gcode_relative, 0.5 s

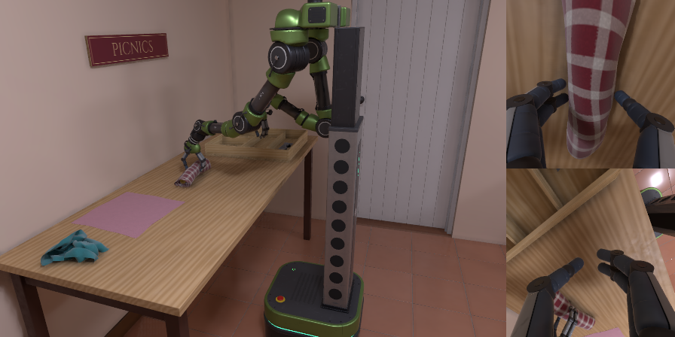R 378 -266 183, 1 0 -100, -88 47 -1, 19, tips 0 -19 146, 12 17 147, -12 18 147. L 676 -31 42, 0 0 -100, 100 8 0, 69, tips 0 45 146, 12 -43 147, -12 -40 146. Base. Camera -307 1659 726, 33 -88 -34, -94 -34 -3

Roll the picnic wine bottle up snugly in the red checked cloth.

T1 G91 G1 X0.0 Y0.0 Z0.0 A0.0 B0.0 C0.0 S19.4
T2 G91 G1 X0.0 Y0.0 Z0.0 A0.0 B0.0 C0.0 S43.6
T2 M100 (thumb) 0.0 -7.2 0.0
T2 M100 (index) 0.0 6.9 0.0
T2 M100 (middle) 0.0 4.8 0.1
